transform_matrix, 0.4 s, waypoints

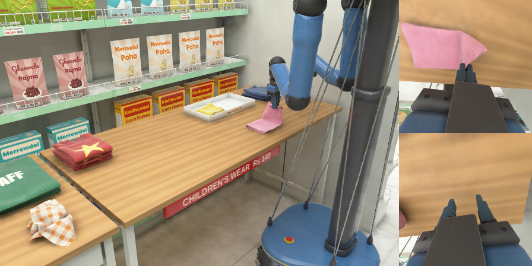R 365 -311 906, 14 0 -99, -3 -100 0, 50. L 326 -26 896, 2 -11 -99, -3 -99 11, 5. Base. Camera -518 1423 1454, 64 -66 -40, -72 -69 -1
right matrix: 0.990 -0.028 0.142 0.365 -0.028 -1.000 -0.003 -0.311 0.142 -0.001 -0.990 0.906; gripper: 0.050
left matrix: 0.999 -0.027 0.018 0.326 -0.025 -0.994 -0.108 -0.026 0.021 0.107 -0.994 0.896; gripper: 0.005
base: 0.000 0.000 0.000

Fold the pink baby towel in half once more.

left matrix: 0.999 -0.030 0.031 0.326 -0.022 -0.974 -0.226 0.003 0.037 0.225 -0.974 0.903; gripper: 0.004
